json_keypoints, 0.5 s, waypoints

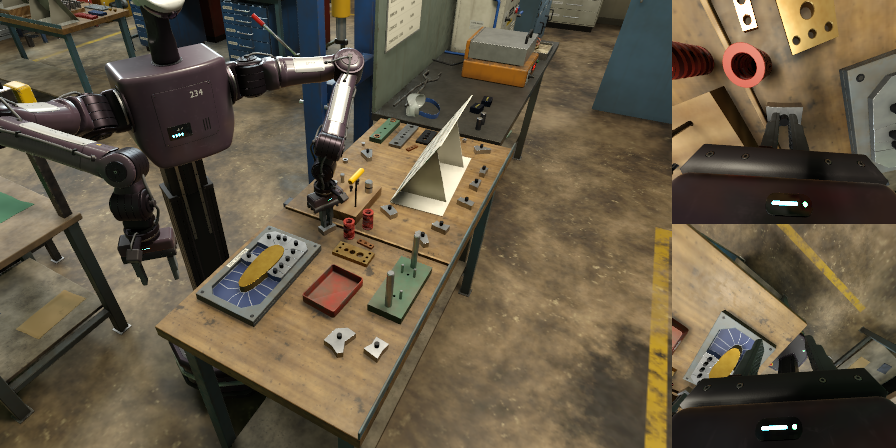R 476 -242 1082, 0 1 -100, -36 -93 -1, 59. L 344 304 894, 1 0 -100, 0 -100 0, 13. Base. Camera 1315 -316 1826, -64 43 -63, 57 82 -2
{"right": {"points": [476.0, -242.8, 1201.7, 490.3, -205.0, 1082.0, 462.1, -279.2, 1081.5]}, "left": {"points": [343.8, 303.5, 1014.5, 344.5, 287.5, 894.4, 344.4, 320.0, 894.5]}, "base": [0.0, 0.0, 0.000]}

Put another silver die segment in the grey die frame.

{"right": {"points": [476.0, -242.3, 1201.8, 490.3, -204.5, 1082.1, 462.1, -278.6, 1081.6]}, "left": {"points": [347.2, 287.6, 1058.5, 346.9, 277.4, 938.5, 348.2, 297.8, 938.5]}, "base": [0.0, 0.1, 0.000]}
